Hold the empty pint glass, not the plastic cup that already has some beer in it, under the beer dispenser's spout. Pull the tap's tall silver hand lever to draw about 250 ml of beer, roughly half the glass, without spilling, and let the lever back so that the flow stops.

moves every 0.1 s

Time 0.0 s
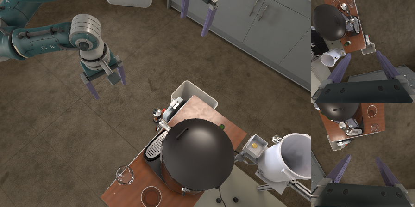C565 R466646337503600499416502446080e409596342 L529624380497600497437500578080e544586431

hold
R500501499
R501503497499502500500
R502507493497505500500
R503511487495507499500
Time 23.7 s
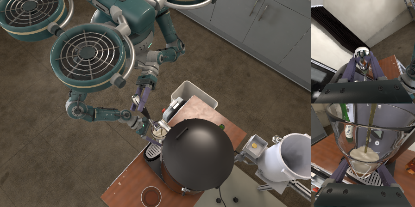C565 R512772336581550470465500406071e416712351 L481693340470513406431566531035e525717435

hold
hold
hold
hold
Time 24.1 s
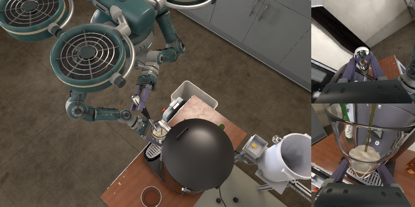C565 R512772336581550470465500406071e416712351 L481693340470513406431566531035e525717435

hold
hold
hold
hold
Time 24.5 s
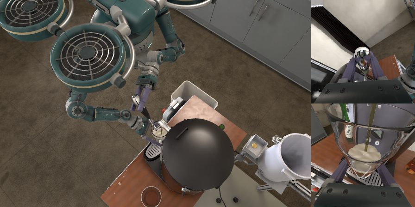C565 R512772336581550470465500406071e416712351 L481693340470513406431566531035e525717435

hold
hold
hold
hold
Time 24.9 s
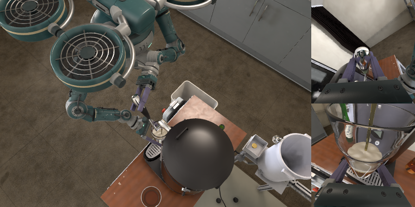C565 R512772336581550470465500406071e416712351 L481693340470513406431566531035e525717435

hold
L499500498500501500500
L498500498e496501499
L498500498501501500500e495502499
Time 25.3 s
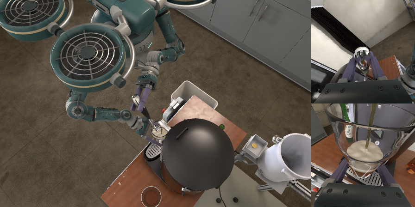C565 R512772336581550470465500406071e416712351 L481693340469512406432566531035e525717435

hold
hold
L500499497501500501500
L503496493505500505500
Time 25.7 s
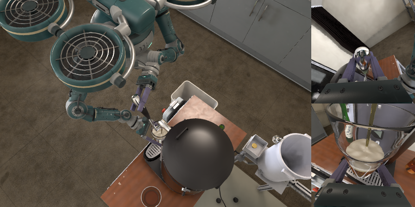C565 R512772336581550470465500406071e416712351 L481693340468513406432566532035e524717434

L508491489510500509500e498487486
L511489485513500512500
L512489484513500513500
L513490484513500513500
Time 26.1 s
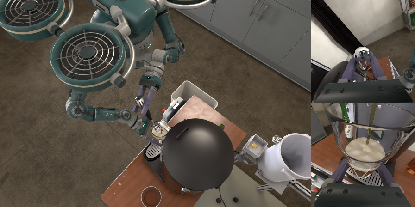C565 R512772336581550470465500406071e416712351 L485690335465523409423549541035e524711429

L513491484513500512500
L513493484513499512500e505475486
L514494484512499512500e505475488
L514495484512499513500
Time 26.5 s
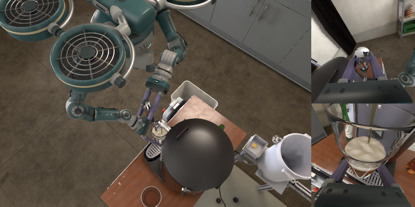C565 R512772336581550470465500406071e416712351 L490687330461533414417527548035e525702423

L514496484513500513500
L514497484513500512500
L514498485512499511523
L509498490507499508500e500480494
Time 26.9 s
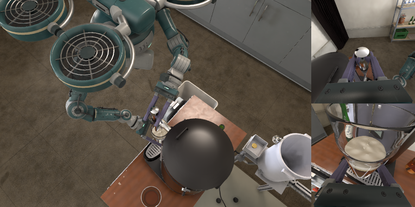C565 R512772336581550469465500406071e416712351 L496686324454540421414503551035e524691418

L504498495
L501498498500499500500
hold
hold
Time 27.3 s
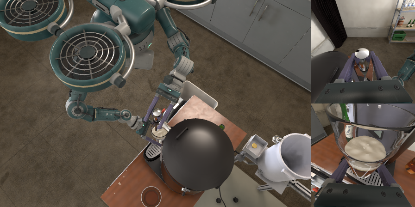C565 R512772335581550469465500406071e416712351 L497686322453541422414499551050e525688418

L501501500
hold
hold
hold
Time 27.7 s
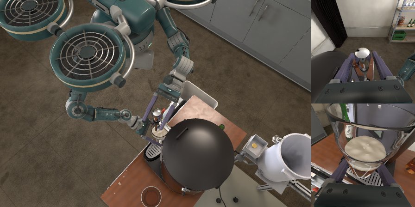C565 R512772336581550470465500406071e416712351 L497686323453541422414499551058e525688418

hold
hold
R499502499 L504497505500500500508
R498506497 L508494512500499500515
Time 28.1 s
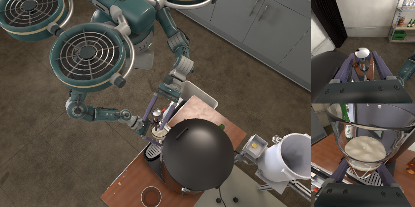C565 R512772335581550469465500406071e416712351 L497686323454541422414499551058e525689418

R497512495 L513490521
R496516493 L516487529500500500520
R495522492 L518487537
R494524492 L518490543500500500505
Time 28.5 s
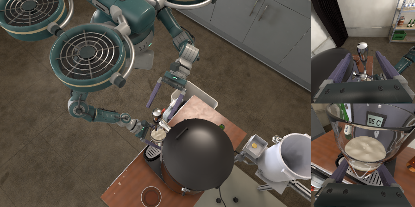C565 R510779333581550470465500406071e417716355 L503681334454541421413500550078e532693424

R494523493 L517494545
R495520495e503519520 L514497544
R497515496500500500500e503517520 L510499535
R497511498e503514518 L507500524
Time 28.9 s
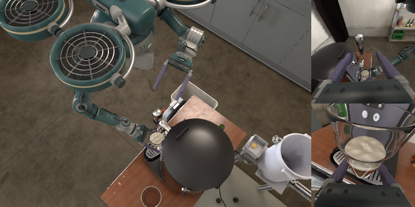C565 R509787331581550470465500406071e418724363 L509679350455541420413500549080e540699433

R498506498e502510515 L504500512
R499503499e502507511
R499501498
hold
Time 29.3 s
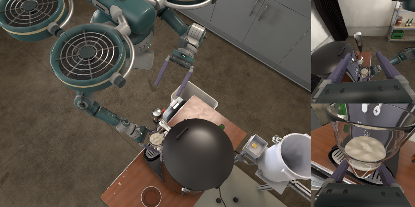C565 R508789331581550470465500406071e418727368 L510679354455541421413499550080e541700435

R499500499
R500500501500500500500
hold
hold
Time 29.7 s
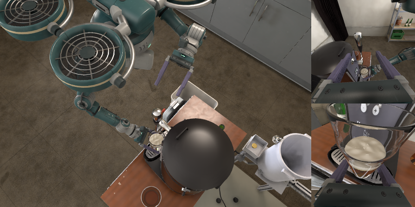C565 R508789330581550470465500406071e418727369 L510679354454541421413499550080e541700434

R500499500
hold
hold
hold
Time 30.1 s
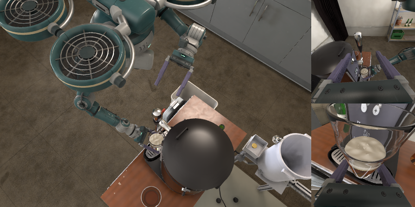C565 R508789331581550470465500406071e418727368 L510679354454541421413499550080e541700434

R500499500
hold
hold
hold
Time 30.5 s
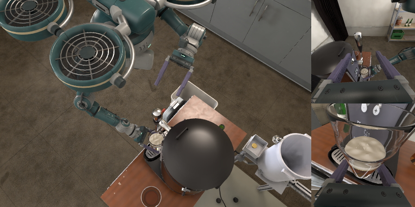C565 R508789331581550470465500406071e418727368 L510679354454541421413499550080e541700434

hold
R500500499500500500514
hold
hold
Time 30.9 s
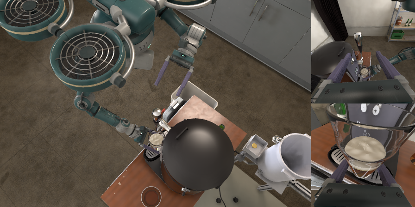C565 R508789330581550470465500406071e418727368 L510679354454541421413499550080e541700434

R500500500
hold
hold
R498501502
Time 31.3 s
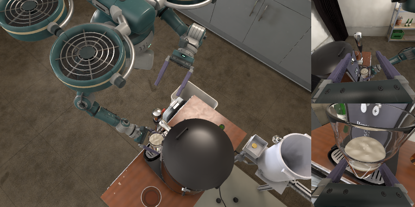C565 R508789330581550470465500406080e418727368 L510679354454541421413499550080e541700434

R494501503e495503509
R486500505e488504516
R478500509e482504521
R471498511
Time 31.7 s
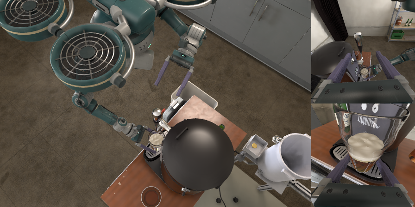C565 R504789332581550470465500406080e414728373 L510679354454541421413499550080e541700434

R466495513
R464490514
R463485514
R466484513
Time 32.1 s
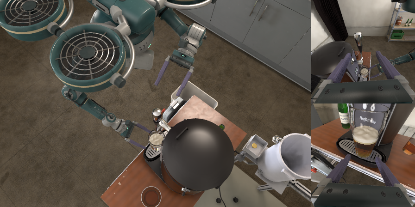C565 R488786338581550470465500406080e401725381 L510679354454541421413499550080e541700434

R475486510
R486491506
R495495502
hold
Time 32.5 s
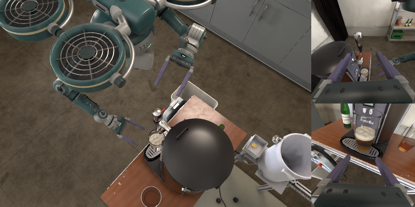C565 R481782341581550470465500406080e394721385 L510679354454541421413499550080e541700434

hold
hold
hold
hold
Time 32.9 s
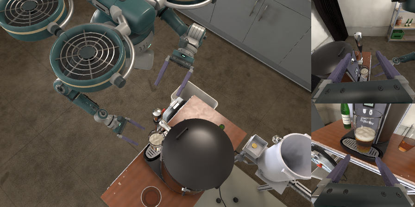C565 R481782341581550470465500406080e395721385 L510679354454541421413499550080e541700434

hold
hold
hold
hold
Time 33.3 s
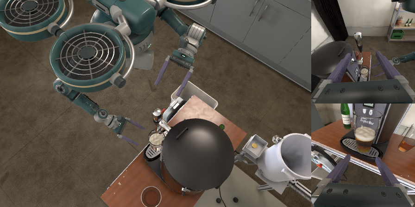C565 R481782341581550470465500406080e395721385 L510679354454541421413499550080e541700434

hold
hold
hold
hold
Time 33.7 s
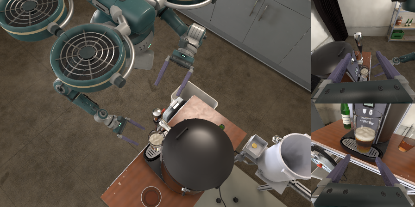C565 R481782341581550470465500406080e395721385 L510679354454541421413499550080e541700434

hold
hold
hold
hold
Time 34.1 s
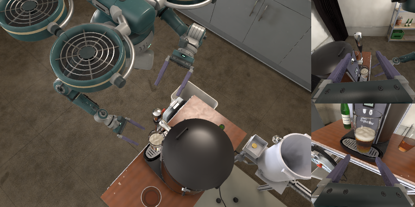C565 R481782341581550470465500406080e395721385 L510679354454541421413499550080e541700434

done
